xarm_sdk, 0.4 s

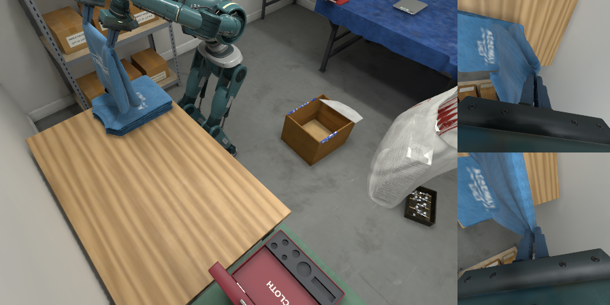R 560 -110 1239, 47 0 -88, 88 0 47, 6. L 566 106 1239, 47 -18 -87, 88 -1 47, 4. Base. Camera 899 1157 1871, -40 -45 -80, -74 67 0
right.set_servo_cartesian([560.4, -109.9, 1239.1, 151.8, -0.2, 89.9])
right.set_gripper_position(46)
left.set_servo_cartesian([566.1, 106.2, 1238.8, 151.3, 8.9, 84.7])
left.set_gripper_position(29)
base.move(0.0, 0.0, 0.0)

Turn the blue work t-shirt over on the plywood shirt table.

right.set_servo_cartesian([560.1, -109.5, 1239.5, 151.8, -0.2, 90.0])
right.set_gripper_position(53)
left.set_servo_cartesian([565.8, 106.7, 1239.1, 151.2, 9.0, 84.8])
left.set_gripper_position(0)
base.move(0.1, -0.1, 0.1)
